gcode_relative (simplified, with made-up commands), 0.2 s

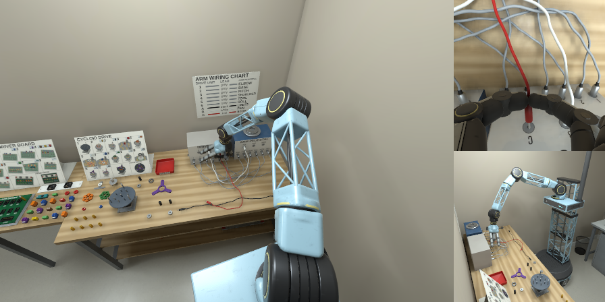R 868 -57 118, 20 10 -98, 17 98 13, 0, tips 0 -14 158, 30 126 155, 0 8 160, -30 126 156. Base. Camera 17 178 1074, 67 -22 -71, -31 -95 0

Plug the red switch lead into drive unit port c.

G91 G1 X1.0 Y-0.5 Z-0.3 A0.3 B1.0 C0.0 S0.0
